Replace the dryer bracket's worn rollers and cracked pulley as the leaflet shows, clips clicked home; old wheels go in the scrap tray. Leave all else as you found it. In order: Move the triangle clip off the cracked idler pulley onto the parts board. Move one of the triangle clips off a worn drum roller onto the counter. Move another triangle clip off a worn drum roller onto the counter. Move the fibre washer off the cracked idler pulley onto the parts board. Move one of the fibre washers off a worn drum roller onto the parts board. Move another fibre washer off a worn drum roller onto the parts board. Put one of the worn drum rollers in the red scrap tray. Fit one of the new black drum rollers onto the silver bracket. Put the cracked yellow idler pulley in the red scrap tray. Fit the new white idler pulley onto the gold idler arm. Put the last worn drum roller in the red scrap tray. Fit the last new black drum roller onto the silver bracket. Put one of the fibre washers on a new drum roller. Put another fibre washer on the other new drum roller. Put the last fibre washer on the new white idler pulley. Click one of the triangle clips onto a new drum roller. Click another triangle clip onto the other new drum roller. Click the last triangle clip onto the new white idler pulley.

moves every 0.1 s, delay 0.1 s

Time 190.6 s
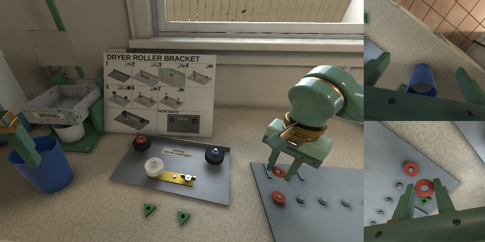C536 R556586317500600498431502572031e621542288 L424552293500600501405500469110e375512241 E482536

R466495521
R466494522
R466495520
R466496519
R467496520
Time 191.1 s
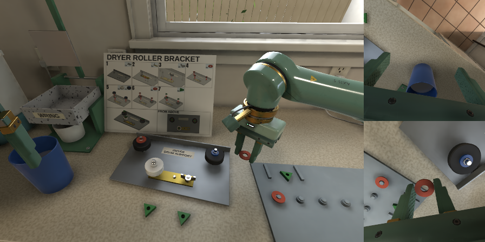C536 R538584329500600498431502572031e606542306 L424553293500600501405500469110e375512241 E482536

R469497520
R476504516
R483511512
R492513507
R497510502
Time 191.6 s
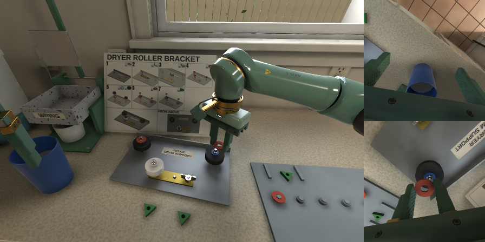C536 R524585338500600498431502573031e592542315 L424553293500600501405500469110e376512241 E482536

R500505500
R500502500
hold
R500501499
R500501499
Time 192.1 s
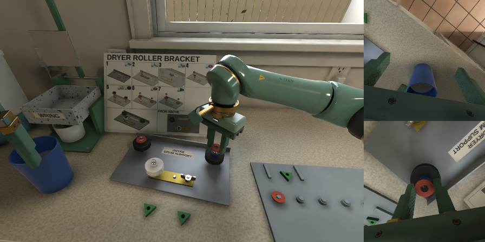C536 R523588339500600499431501572031e591544315 L424553293500600501405500469110e375512241 E482536

R500501500
R500501500
R500501500
hold
hold
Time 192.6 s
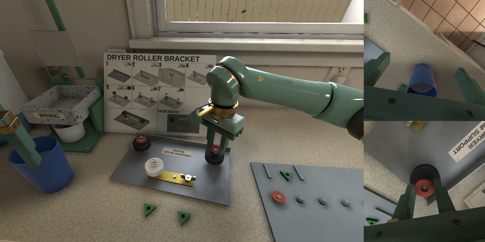C536 R523589339500600499431501572031e591544315 L424553293500600501405500469110e375512241 E482536

hold
R500500499
hold
R500502499
R500503500
R500503500
R500503500
R500504499
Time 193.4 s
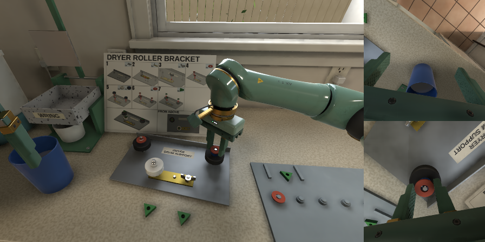C536 R523590339500600499431501573031e591545315 L424553293500600501405500469110e375512241 E482536

R500504499
R500504499
R500503499
R500502499
hold
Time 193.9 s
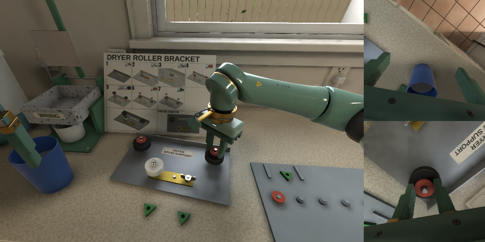C536 R522592339500600499431501573031e591546315 L424553293500600501405500469110e375512241 E482536

R500502500
hold
R500502499
hold
R500500499500500500514
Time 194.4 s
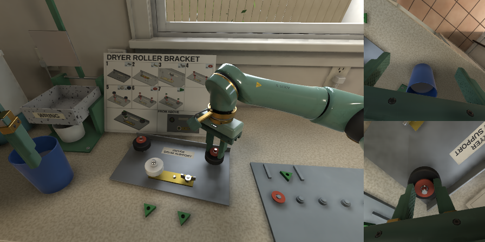C536 R523593339500600499431501573031e591546315 L424553293500600501405500469110e375512241 E482536

R500500499500500500512
hold
hold
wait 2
R500496500
R500491500
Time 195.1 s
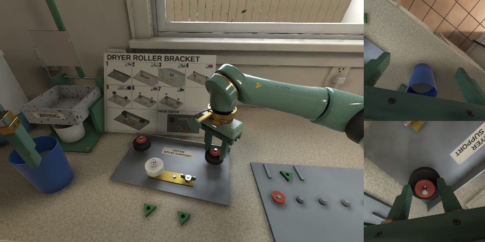C536 R523593339500600499431501572043e591546315 L424553293500600501405500469110e375512241 E482536

R500484499
R502479496
R512482490
R522490482500499500500
R529499477
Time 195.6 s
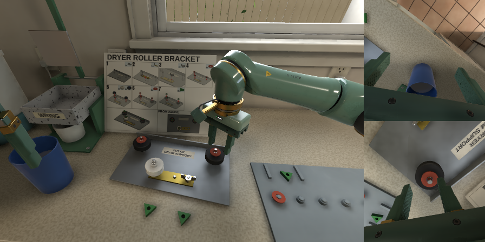C536 R526585336500600499431501572043e593542314 L424553293500600501405500469110e376512241 E482536

R531504476500499500500
R531507476
R531506476
R531506474499499500500
R531506473
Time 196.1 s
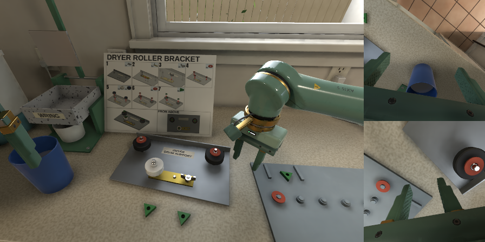C536 R542587324500600499430500571043e609543303 L424553293500600501405501469110e375512241 E482536

R532505474
R531505476500499499500
R528509477
R523514479499499500500
R515521486
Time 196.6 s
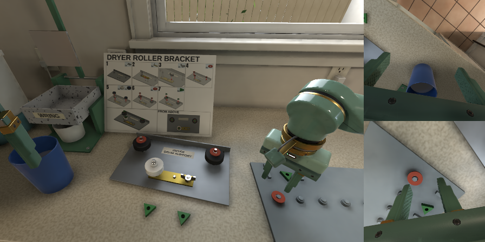C536 R557591311500600499429500570043e623542285 L424553293500600501405501469110e375512241 E482536

R506524493
R501520498
R500512500
R501506501
hold
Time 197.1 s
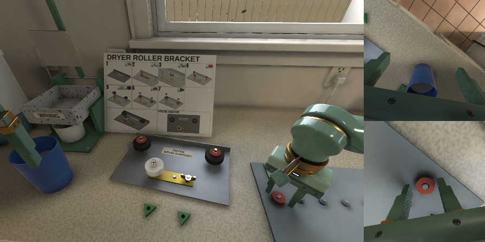C536 R559600308500600498428501570043e626543279 L424553293500600501405500469110e375512241 E482536

R501502500
R500502500
R500502500
R500501500
hold
